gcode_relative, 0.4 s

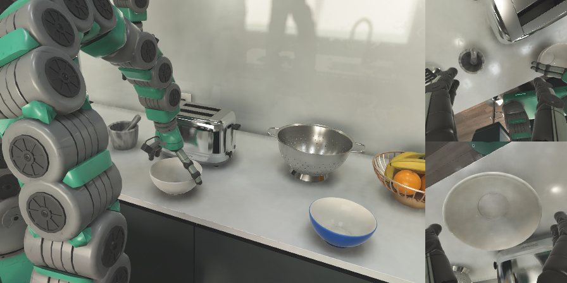R 447 29 63, 21 2 -98, 0 100 3, 126, tips 0 -97 130, 12 97 132, -12 96 133. L 504 281 267, 0 0 -100, -21 -98 0, 126, tips 0 75 145, 12 -74 147, -12 -74 147. Camera -102 -630 545, 66 62 -41, 69 -72 3

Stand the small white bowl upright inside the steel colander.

T1 G91 G1 X-0.1 Y-0.4 Z-6.7
